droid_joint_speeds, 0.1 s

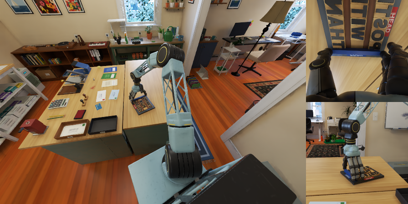R joints 25 53 31 89 -32 48 -75, 806 -59 49, 0 2 -100, -5 100 2, 146, tips 0 -87 177, 30 95 176, 0 83 180, -30 94 176. Torso joints 555. Camera 11 167 846, 60 -31 -74, -45 -89 0

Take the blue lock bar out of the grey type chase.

[-0.01, -0.04, 0.02, -0.01, 0.03, 0.05, -0.01, 0.14, 0.000, 0.000, 0.000, 0.000, 0.000, 0.000, 0.000, 0.000, 0.000, 0.000, 0.000, 0.000, 0.000]
